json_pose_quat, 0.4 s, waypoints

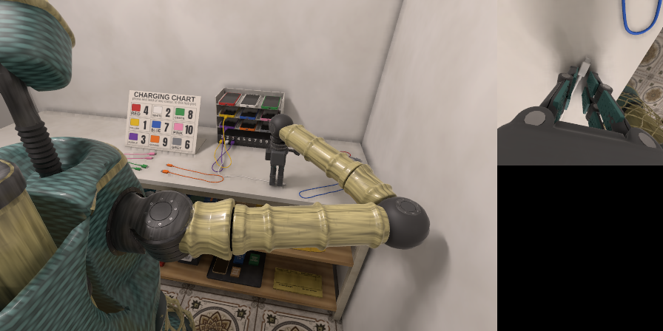R 538 -451 783, 0 -1 -100, -100 1 0, 20. Base. Camera -329 -453 1392, 84 11 -54, 15 -99 3
{"arm": {"position": [0.538, -0.451, 0.783], "rotation": [0.003, 0.704, -0.710, 0.005], "gripper": 0.020}, "base": [0.000, 0.000, 0.000]}

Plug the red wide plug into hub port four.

{"arm": {"position": [0.547, -0.455, 0.813], "rotation": [0.002, 0.701, -0.713, 0.005]}}
